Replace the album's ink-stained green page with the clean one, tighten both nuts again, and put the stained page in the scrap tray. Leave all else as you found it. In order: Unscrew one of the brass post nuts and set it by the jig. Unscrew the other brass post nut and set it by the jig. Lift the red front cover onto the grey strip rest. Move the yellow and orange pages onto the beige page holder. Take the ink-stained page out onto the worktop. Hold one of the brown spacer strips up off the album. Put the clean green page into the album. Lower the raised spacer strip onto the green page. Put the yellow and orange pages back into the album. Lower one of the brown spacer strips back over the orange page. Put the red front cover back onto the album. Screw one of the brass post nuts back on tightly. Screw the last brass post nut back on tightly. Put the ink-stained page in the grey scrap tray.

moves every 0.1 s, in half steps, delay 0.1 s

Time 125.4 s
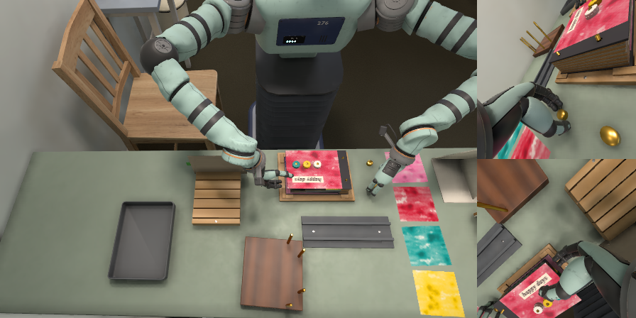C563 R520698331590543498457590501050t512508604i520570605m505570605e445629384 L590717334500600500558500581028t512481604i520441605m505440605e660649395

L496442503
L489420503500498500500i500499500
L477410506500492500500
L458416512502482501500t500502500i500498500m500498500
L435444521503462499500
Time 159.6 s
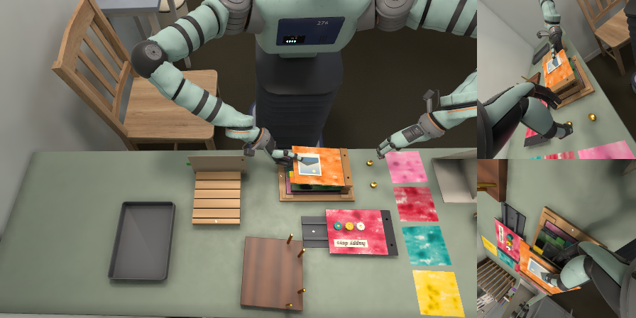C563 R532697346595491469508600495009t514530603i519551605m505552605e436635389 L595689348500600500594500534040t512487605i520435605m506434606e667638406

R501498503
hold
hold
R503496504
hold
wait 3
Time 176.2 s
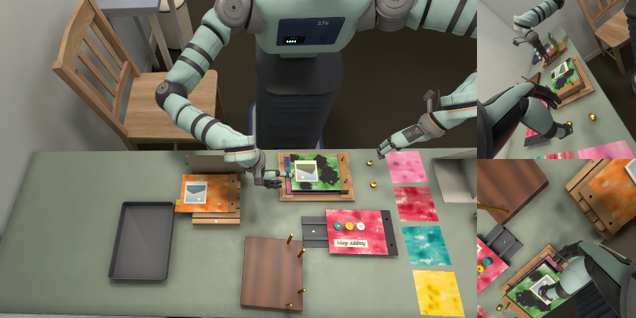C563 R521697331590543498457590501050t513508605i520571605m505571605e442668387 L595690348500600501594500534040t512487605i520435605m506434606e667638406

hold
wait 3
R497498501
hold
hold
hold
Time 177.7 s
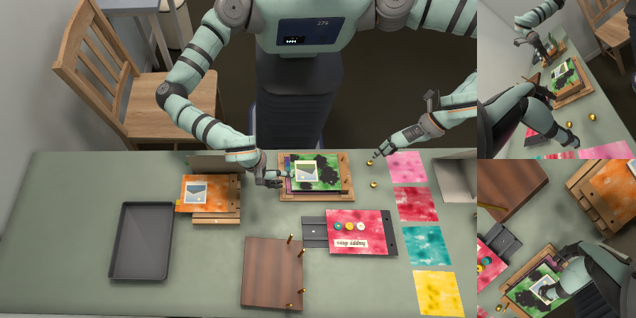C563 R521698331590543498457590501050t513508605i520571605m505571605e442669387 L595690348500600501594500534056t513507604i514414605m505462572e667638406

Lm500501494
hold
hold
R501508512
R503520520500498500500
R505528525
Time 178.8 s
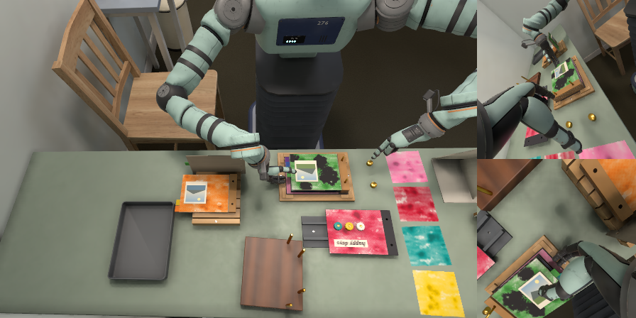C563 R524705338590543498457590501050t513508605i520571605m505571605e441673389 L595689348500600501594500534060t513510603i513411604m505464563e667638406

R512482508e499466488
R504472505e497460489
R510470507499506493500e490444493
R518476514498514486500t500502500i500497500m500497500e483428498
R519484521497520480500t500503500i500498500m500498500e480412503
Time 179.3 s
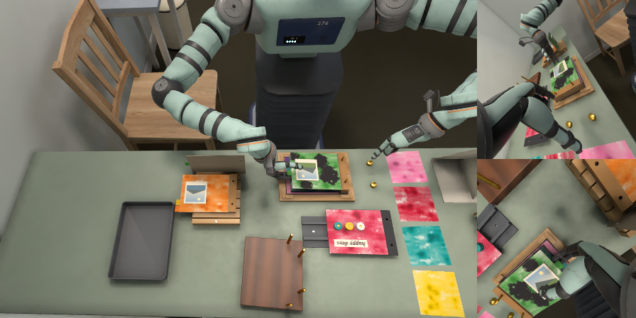C563 R528701340591541497459591502050t513508605i520571605m505571605e440663387 L595690348500600501594500534060t513510603i513411604m505464563e667638406

R518492525496524478500t501508499i500496500m500496499e490396502
R516496526496524478500t501514499i500493500m500494499e511380497
R514498525496522478500t501516497i499492499m500492498e538362492
R510502521495518479500t499500500i500498500m500498500e566370485
R504508518490512484500t499500501i500496500m500496501e602378481
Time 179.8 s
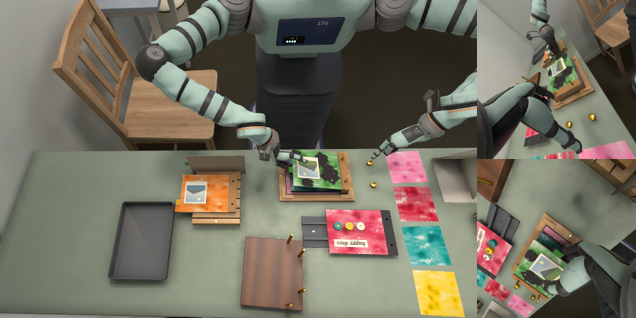C563 R534699345595521476480598505031t514521604i520564605m505564604e441632386 L595689348500600501594500534060t513510603i513411604m505464563e667638406

R499512511489506487500t499499501i500496500e598418481
R493508501488502494500t500502501m500496501
R494508504493500496500t500503500i500496500m500495500
R496504503496500498500t500503500i500496500m500495500
Rt500504500m500495500
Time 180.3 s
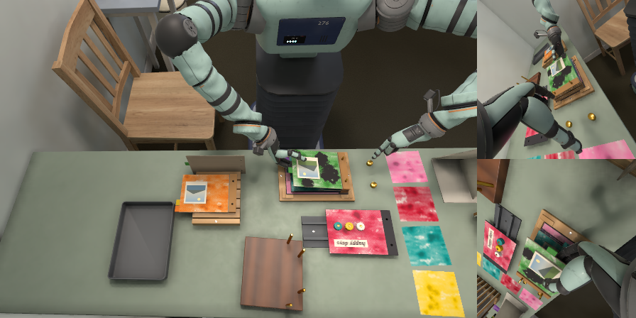C563 R534701346595508470490599496024t513522604i520559605m505557605e459614383 L595690348500600501594500534060t513510603i513411604m505464563e667638406

Ri500496500m500495500
Rt500503500i500496500m500495500
Rt500504500i500496500m500495500
Rt500504500i500496500m500495500
Rt500504500i500496500m500494500
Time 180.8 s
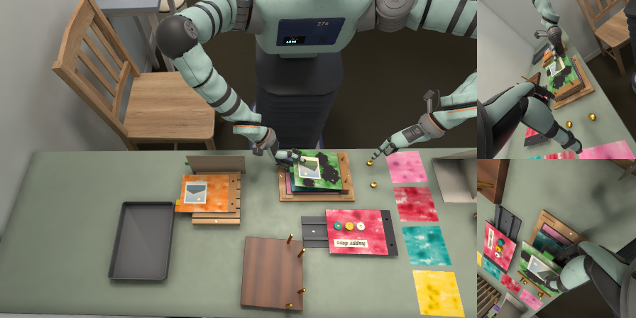C563 R534701346595508470490599496013t513526604i520553605m505550606e459614383 L595690348500600501594500534060t513510603i513411604m505464563e667638406

Rt500504500i500496500m500494499
Rt500504500i500496500m500498499
Rt500499500i500496500m500500499
Ri500496500
Rt500499500i500495500
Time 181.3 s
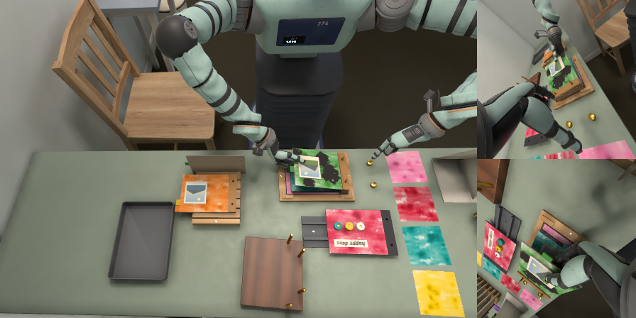C563 R534701346595508470490599496005t513529605i520547605m505547606e459614383 L595690348500600501594500534060t513510603i513411604m505464563e667638406

Rt500503499i500498500
Rt501511497i499498498m500496498
R500498504t501517494i499496497m499494497
Rt501518494i498493497m499493497
Rt501516494
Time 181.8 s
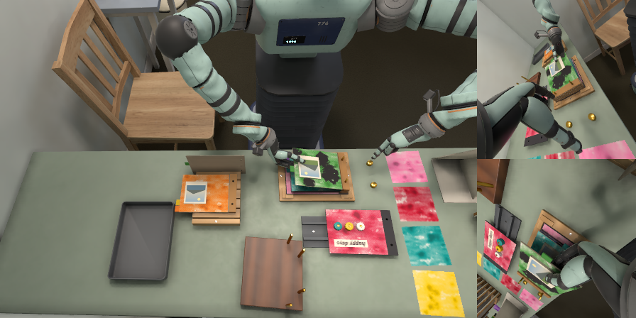C563 R534701346595508470490599496003t513531604i520546605m505546605e459614383 L595690348500600501594500534060t513510603i513411604m505464563e667638406

R501498503i498492497
Rm500492496
Rt502515494
R500498504
R500498504498500495500
R500498504497500492500e477528497
R498498504498500490500
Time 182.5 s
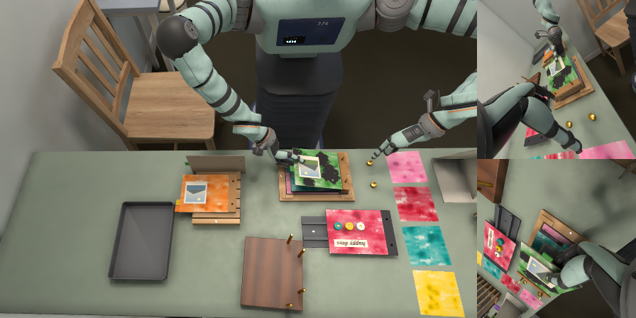C563 R534701346595507470492600495002t513531604i520545605m506545605e459614383 L595690348500600501594500534060t513510603i513411604m505464563e667638406

R498496504499500488500e463536501
R498496504501500489500e461540505
R497494501499500493500
hold
R500496504499500497500
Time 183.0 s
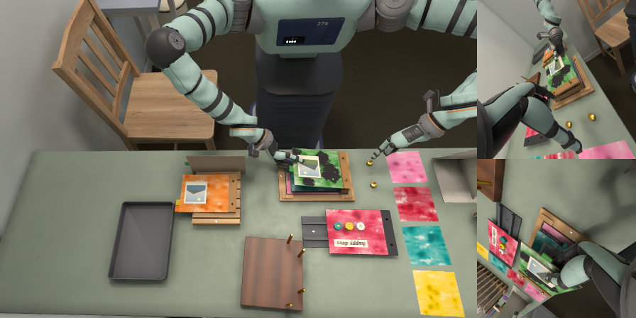C563 R533701346595499470500600495002t513531604i520545605m506545605e450622383 L595690348500600501594500534060t513510603i513411604m505464563e667638406

hold
hold
R500492504500500496500e482518504
R500486504501500494500e465528511
R500484504502500492500e468532510
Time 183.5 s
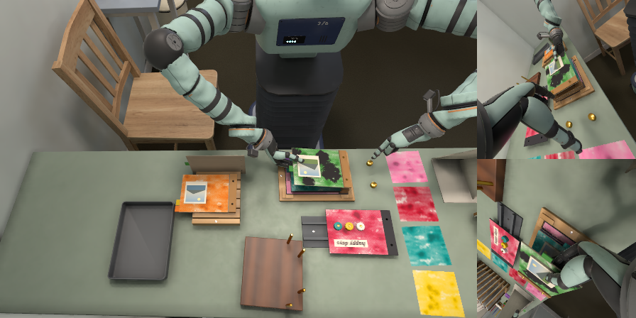C563 R533700346595496469502600495002t513531604i520545605m506545605e448623384 L595690348500600501594500534060t513510603i513411604m505464563e667638406

R500484504500500491500e470534509
hold
R499492502
hold
hold
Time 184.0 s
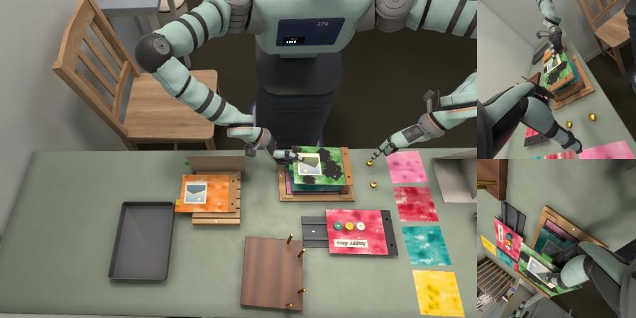C563 R533697346595492469507600496002t513531604i520545605m506545605e442628387 L595690348500600501594500534060t513510603i513411604m505464563e667638406

hold
hold
R501502498499500497500 L486500497499506502500i500504501
R501508494 L471502492498514504500t500496501i500509502m500500499
R502510492e523494485 L453506482497522505500t500498500i500506501m500499500
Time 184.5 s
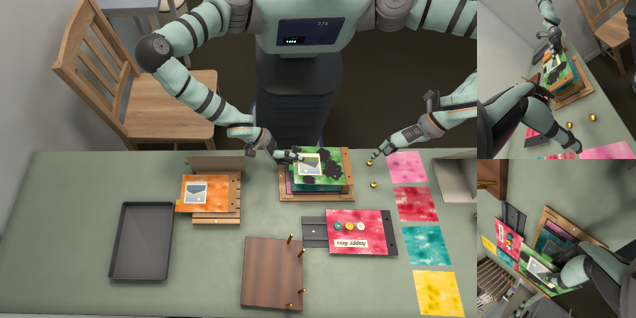C563 R533698346595491469508600495002t513531604i520545605m506545605e441629387 L594690348500600500595500532060t513510603i513412604m505464563e667639405

R499508493e548470477 L438510477499530506500t500494501i500508495
R499506497e538474483 L431512476498534508500t500492498i500511488
R500506500e519498489 L433512477496532507500t500489493i500511487
L443510484497522505500t500487487i501509491
L454514494498514504500t500490488i501508496m500501500
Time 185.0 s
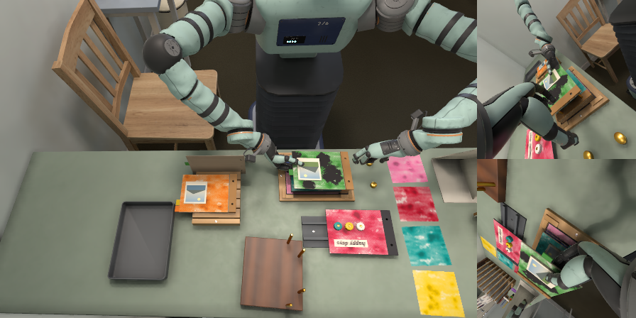C563 R533700344595491470508600495002t513531604i520545605m506545605e448626383 L578693341494600500600506505041t513500603i513429595m505463563e656647390

L462512499t500490492i500503499
L468514501499502502500t500492497i500504500
L474512502499502502500t499499500i500505499m500500499
L481510502t500501500i500502500m500499500
L488504501t500500499i500502499
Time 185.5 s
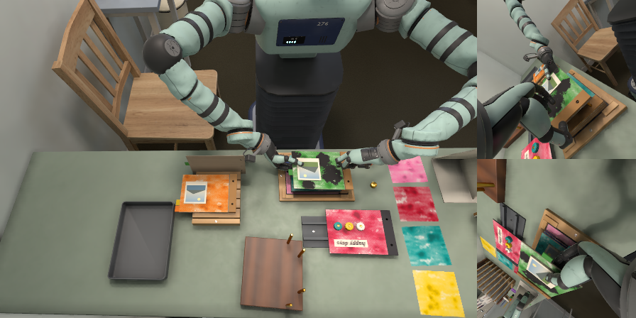C563 R533701344595491469508600495002t513531604i520545605m506545605e448626383 L567698340492600500600508498022t513486591i514437592m505464562e649652384

L496500503t501494499i501504499m500500499
Lt501496499i500499500m500501500e496494498
Lt500498500i500502500m500500499
Li499497501m500500501
hold
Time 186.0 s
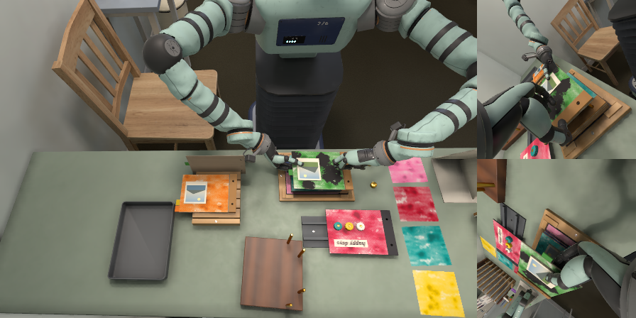C563 R533700344595491470508600495002t513531604i520545605m506545605e448626383 L566699340492600500600508498019t514483590i514440591m505464562e648651384

L501504503501500498500
L503512504i500499500
L503514504501498498500
L501512503
L501510503
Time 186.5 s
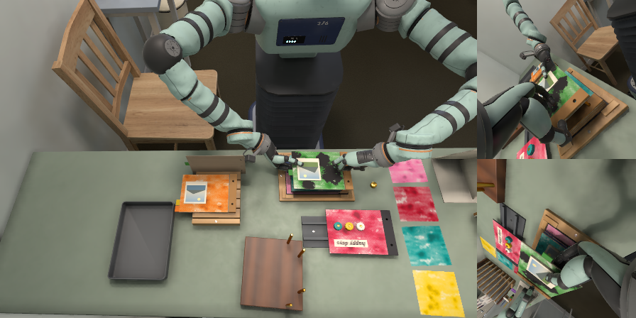C563 R533701344595491470508600495002t513531604i520545605m506545605e448626383 L566701340493600501600507499020t513483590i514438592m505463563e648653384

L501508503
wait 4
Ri499493497 L499498502
hold
Lt501497500i500502501
Rt501515494 L501498503t501495500i500504501
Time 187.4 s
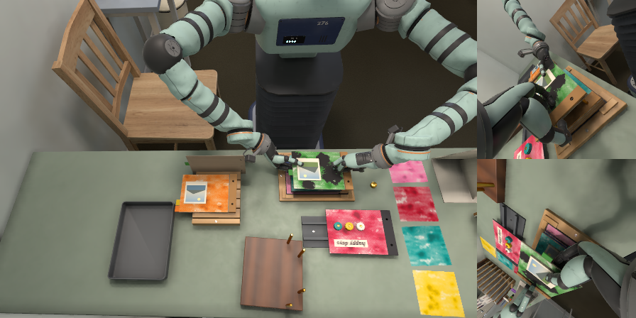C563 R533701344595491470508600495002t513531604i520545605m506545605e448626383 L566703340493600501600507499020t513483590i514438591m505463563e648654384

Li501505500
L501498503i501505500
Lt500498500i500505500
Li500505500
Lt500498500i500505500
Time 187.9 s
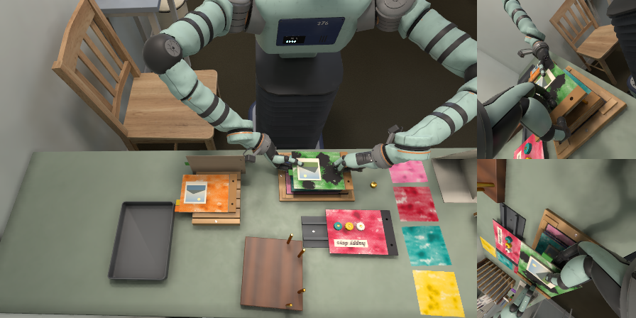C563 R533701344595491470508600495002t513531604i520545605m506545605e448626383 L566703340493600501600507499012t514478590i515444591m505463563e648654384

Lt501497500i501505500
Lt500501500i500501500
Lt500498499i500502499m500500498
Lm500500497
L499496502t500496499i500504499
Lm500500497
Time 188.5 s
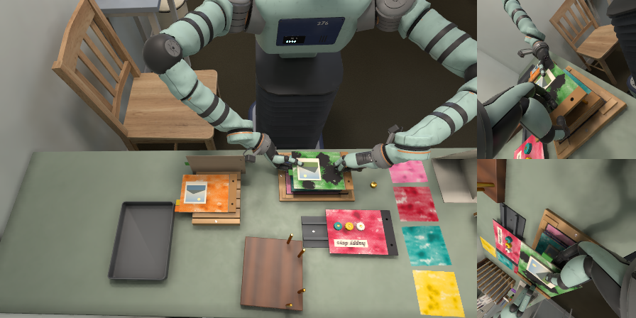C563 R533701344595491470508600495002t513531604i520545605m506545605e448626383 L566703340493600501600507499009t514477590i515446592m505463560e648654384

Lm500500497
Li501504498
Lm500500497
hold
hold
L501492503
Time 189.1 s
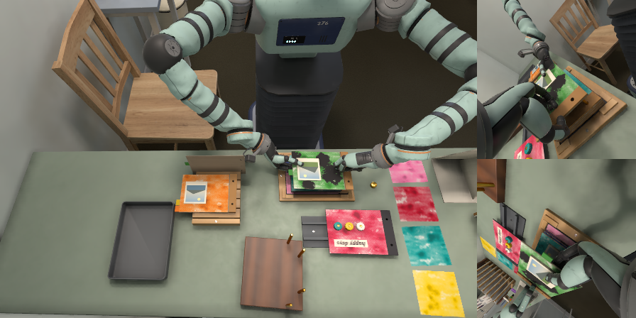C563 R533701344595491470508600495002t513531604i520545605m506545605e448626383 L566703340493600501600507499009t514477591i515447592m505463556e648653384

L501484503
L499480502
L499482502
L499488502
hold
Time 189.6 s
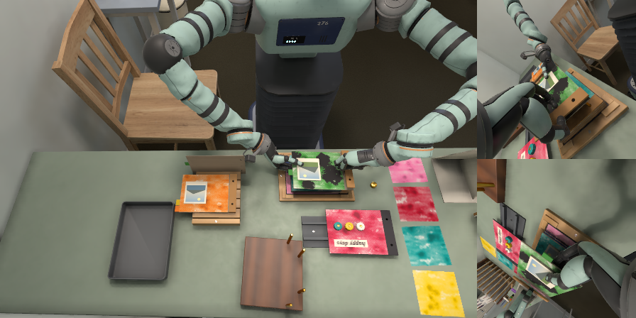C563 R533701344595491470508600495002t513531604i520545605m506545605e448626383 L566700340493600501600507499009t514477591i515447592m505463555e648652384

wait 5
L498496504
hold
hold
hold
L501486503
L504474502
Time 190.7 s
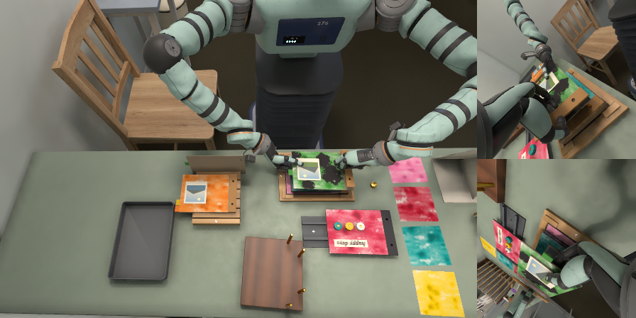C563 R533701344595491470508600495002t513531604i520545605m506545605e448626383 L566699340493600501600507499009t514477591i515447592m505463555e648652384

L515472506499500497500
L528476510
L539480511499502497500
L547486513500502496500
R500488504499504502500t502514495m499492496 L549488514500500496500
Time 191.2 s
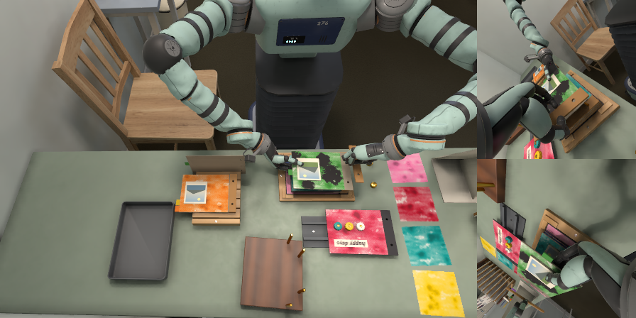C563 R533701344595491470508600495002t513531604i520545605m506545605e448626383 L572694341495600500600505498009t514477591i515447592m505463555e652648387

R498476508501508507500e495482509 L547488513500500496500
R499468511503510511500e506464510 L547488513500500496500e507494508
R500462509503512511500e520448508 L547488513501500494500e520486522
R496462494502510510500e512458511 L541490512500500496500e514486516
R492460476500508509500e493480514 L528492507e510492512
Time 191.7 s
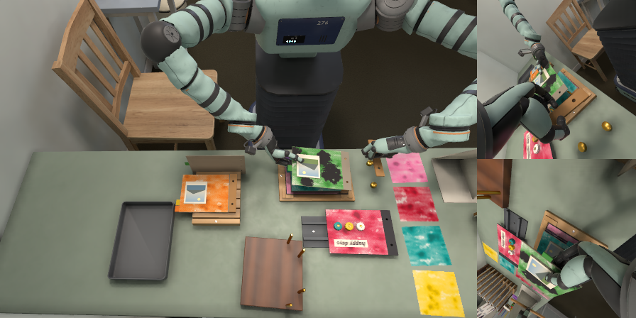C563 R532695345593498462501600497002t514531604i520545605m506545604e449617386 L585691345499600500600501498009t514477591i515447592m505463555e660644394

R484460460501506507500e469508516 L512494504
R475466453
R453474451
R433488452499498497500 L498498504
R414498453498496495500
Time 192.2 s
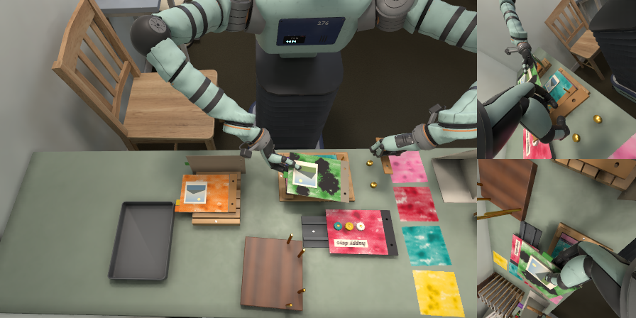C563 R526686334591503459496600498002t514531604i520545605m506545604e440621391 L589691345500600500600500498009t514477591i515447592m505463555e661643397

R402502459497496492500
R400502471497494492500 L499496502
R398504484498494495500e461564541
R398504492497496496500e467556542
R397504499499496497500e474548538
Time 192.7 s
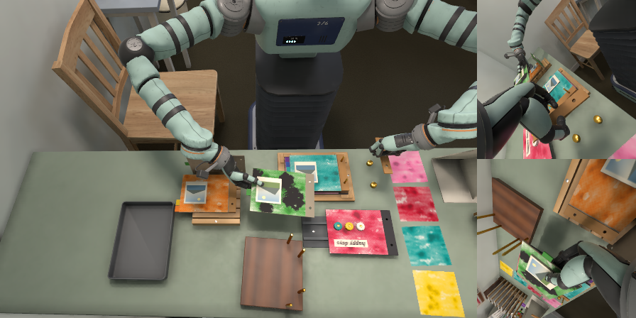C563 R500687324593498463500600497002t514531604i520545605m506545604e423644403 L589691345500600500600500498009t514477591i515447592m505463555e661643397

R396504501499496497500e481544533
R398506501e485544528
R397504503498498499500e490540520
R398506506e494542517
R399506509499506497500e494540517
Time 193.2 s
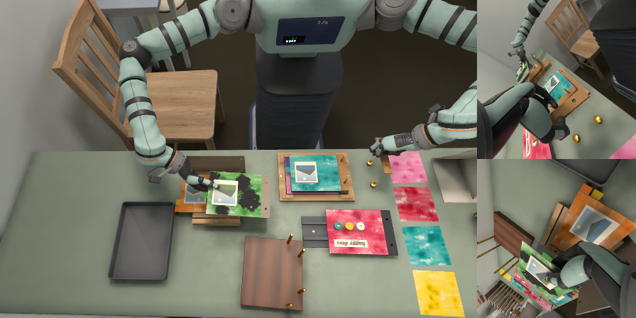C563 R471689323594497466502600496002t514531604i520545605m506544604e417654413 L589691346500600500600500498009t514477591i515447592m505463555e661643397

R400506511499512497500e493536526
R400506518499520497500e490532533
R402506524499526497500e488528541
R403506527499530497500e488528545
R403506527499532497500t500515494e491530545
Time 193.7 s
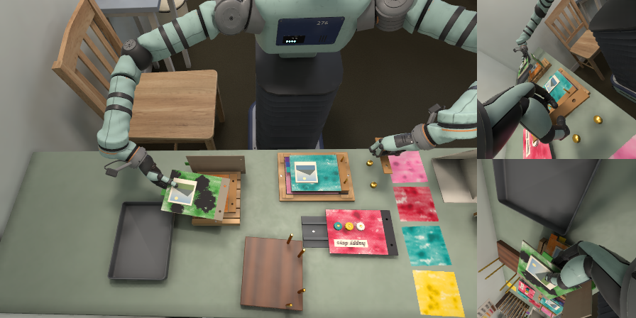C563 R442692327588495454503600496002t514531604i520545605m506544604e413662423 L589691345500600500600500498009t514477591i515447592m505463555e661643397

R403508527499534497500e494534542
R407508528499534497500e499536542
R414512541499540497500e498536560
R425516558497546496500e494524585
R446520574497552496500e494506612
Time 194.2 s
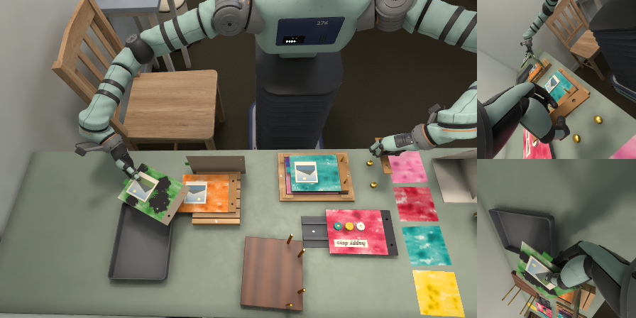C563 R415695334568494427503600494002t513531604i520545605m506544604e411670438 L589691345500600500600500498009t514477591i515447592m505463555e661643397

R471526586497554496500
R491528596496556498500
R503528598496556498500e508446615
R507528596496552498500e504408579 Le497500496
R508526590495548497500e497366523
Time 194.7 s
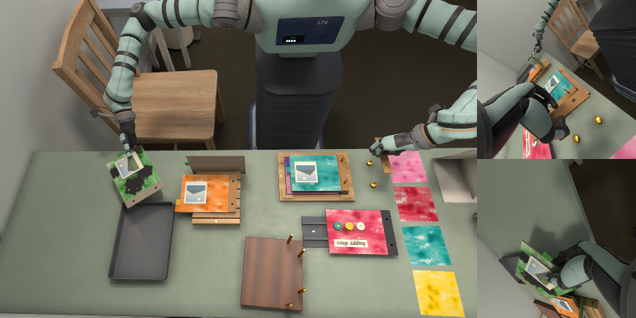C563 R405703357523491403501600491002t513531604i520545605m506544604e411664472 L589691346500600500600500498009t514477591i515447592m505463555e661643396

R510528577495542497500e496380487
R509532565497536496500e499438484
R500540543498526499500e497494487
R498542517496512498500e494526486
R498536504496504498500
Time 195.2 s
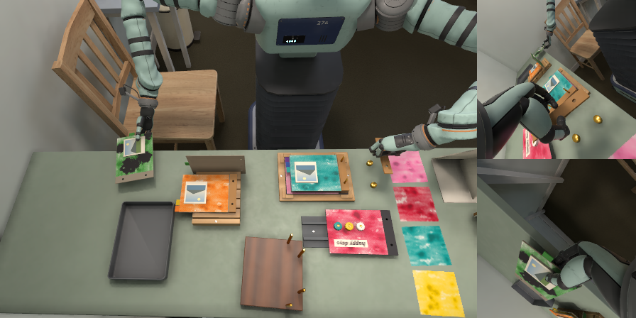C563 R405712376487487402499599487002t513531604i520545605m506544604e411643473 L589691345500600500600500498009t514477591i515447592m505463555e661643396

R499528502
R502520501
R502512501500500500500
R502504501
hold
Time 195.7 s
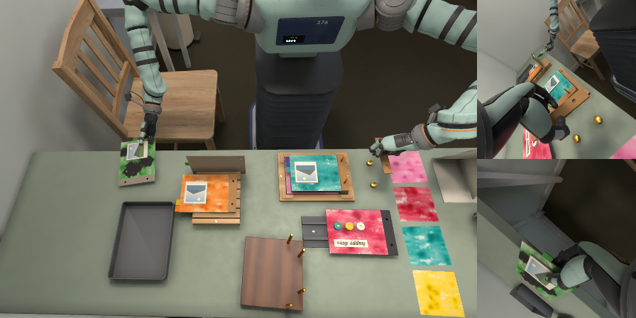C563 R405720376485486402499599486002t513531604i520545605m506545604e410650472 L589691345500600500600500498009t514477591i515447592m505463555e661643396

hold
hold
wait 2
R502496501 L504498502
hold
Lt501496498i500504499
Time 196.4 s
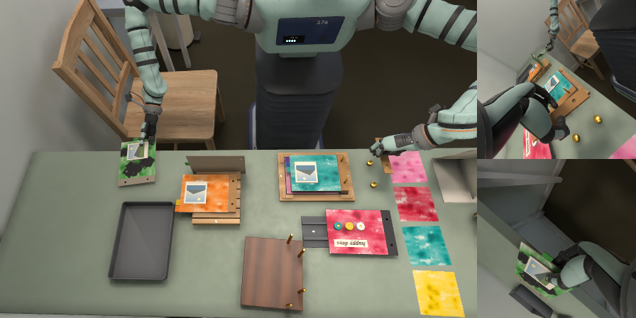C563 R405720376485486402499599486002t513531604i520545605m506545604e410650472 L589691345500600500600500498009t514477591i515447592m505463555e661643396

hold
hold
R502494501
R502492501t502511496i499495498m499495497
Rt500504499i500498499m500498499
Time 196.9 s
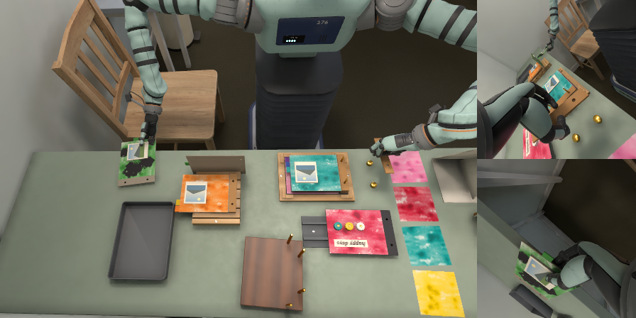C563 R405720376485486402499599486002t513531604i520545605m506545604e410650472 L589691345500600500600500498009t515477591i515447592m505463555e661643397

Rt500499500i500501500m500501500
R501496503t500499500m500501500
Rt500499500i500502500m500502500
Rt500498500i500503500m500503500
Rt500495499i500507500m500508500
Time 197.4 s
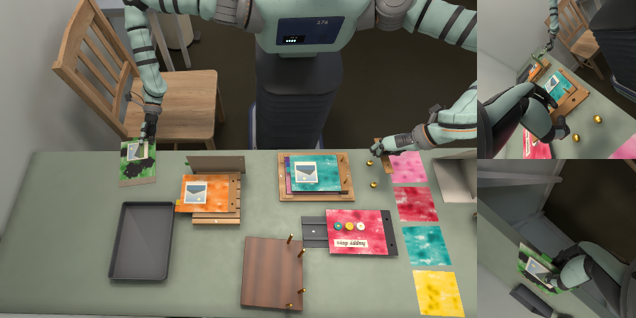C563 R405720376485486402499599486006t513528605i520547605m506547604e410650472 L589691345500600500600500498009t515477591i515447592m505463555e661643397

Rt500491500i500511501m500511501
Rt500493500
hold
hold
hold
hold
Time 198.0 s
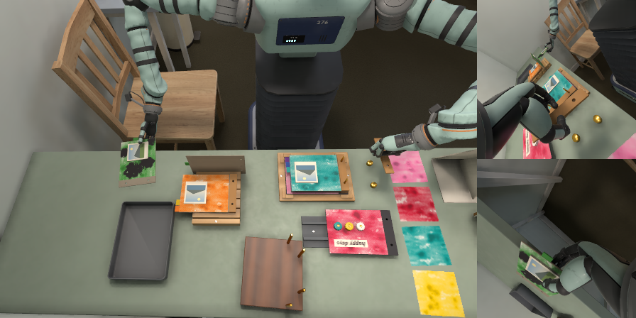C563 R405720376485486402499599486026t513520604i521558606m506558605e410650472 L589691345500600500600500498009t515477591i515447592m505463555e661643397

hold
R502496505t500499500i499502500m499502500
R503498515
R505502530t500498500i500502500m500502500
R508504542t500497500i500503500m500503500
R507502547499498502500m500502500 Lt499497499i501505498
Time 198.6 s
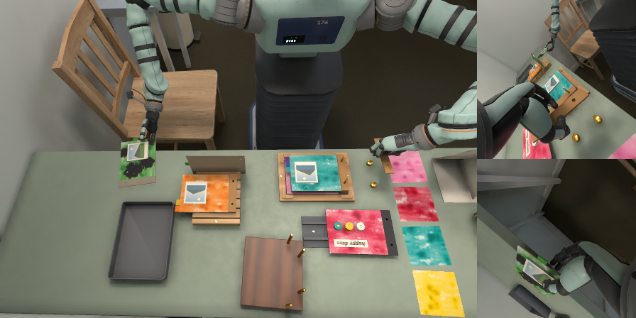C563 R406720380485486402499599486029t513519604i520560606m505560605e411650475 L589691345500600500600500498009t515477591i515447592m505463555e661643397

R507484539494492508500t500498500m500502500
R502460526488486514500e530522565
R500444513485482519500e529516558
R498438504484480523500e518502534
R501444494483478525500e499478502
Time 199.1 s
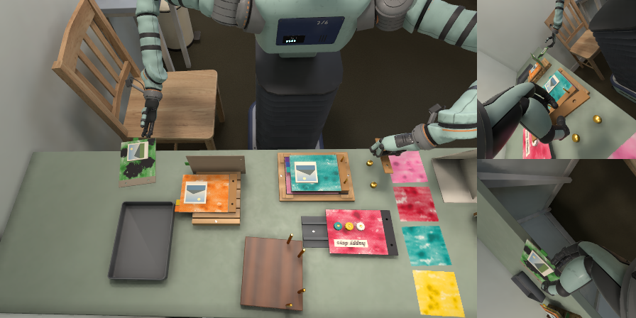C563 R407712387498477403490597477033t513516604i520562606m505562605e418654491 L589691346500600500600500498009t514477591i515447592m505463555e661643396

R505456487483476525500t500499500i500501500m500501500e486472475
R511462474479472527500
R516464465476468533500
R520468456472464537500t500499500
R524474449470462541500t500499500i500501500m500501500
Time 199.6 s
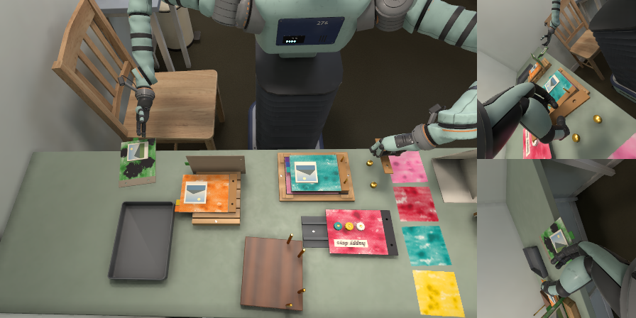C563 R410701381531463412473585455035t512516604i520563606m505563606e415649485 L589691345500600500600500498009t514477591i515447592m505463555e661643396

R526476446471460543500
R527476444471460543500t500499500
R529476443471460543500
R529476443471462543500t500499500i500501500m500501500
R529474443472462542500
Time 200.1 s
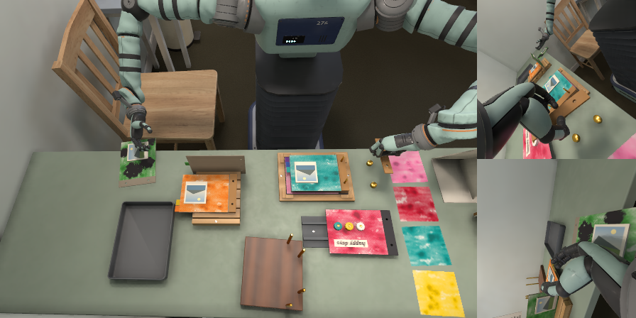C563 R419695366575464445469554422037t512515604i520564606m505564606e409654467 L589691345500600500600500498009t514477591i515447592m505463555e661643396

R529474443472462542500t500499500
R531474444471462543500
R535478446472462542500t500499500i500501500m500501500
R543486452472462542500
R550494460474464541500
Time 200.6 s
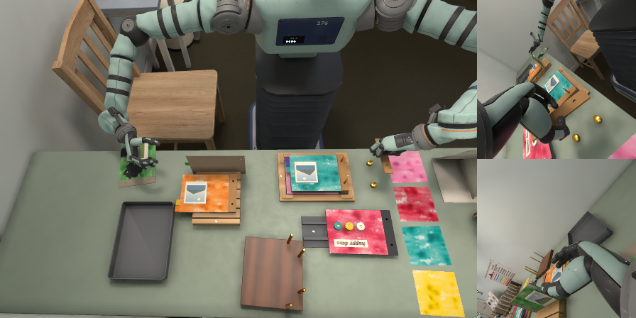C563 R428691351598489485487520403039t512514604i520565606m505565606e409661447 L589691345500600500600500498009t514477591i515447592m505463555e661643397

R555504472476468537500
R557512482480474530500
R543512491485480521500
R529506497490488515500
R516502499495494509500
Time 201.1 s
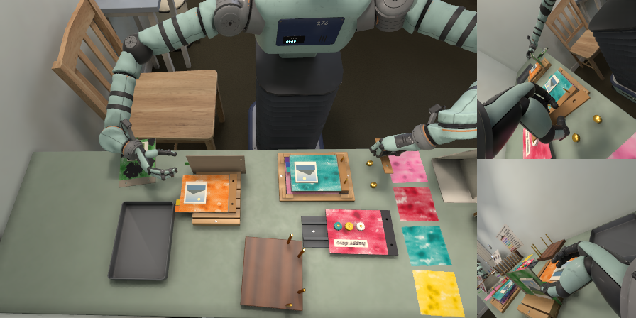C563 R441695346598516510510500400040t512513604i520565606m505566606e411667433 L589691345500600500600500498009t514477591i515447592m505463555e661643397

hold
hold
R512500504t500501500i500499500m500499500
R524506506501502498500t500503500i500496500m500497500
R532508508i500498500
